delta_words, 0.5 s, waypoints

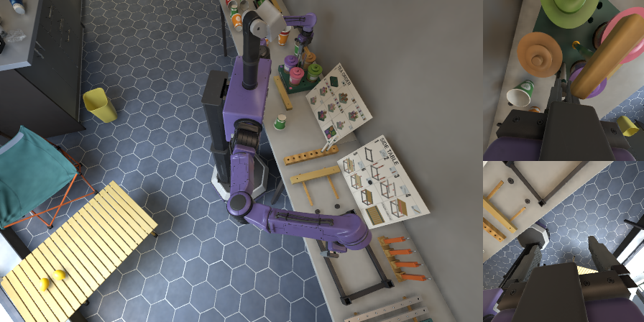R 297 832 70, 0 100 0, -17 0 -99, 94. L 409 1074 1308, 0 100 0, -83 0 -56, 11. Base. Camera 1264, 0 91 41, 100 0 0

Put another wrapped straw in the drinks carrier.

R right 0 L right 0 open 12 B500500500
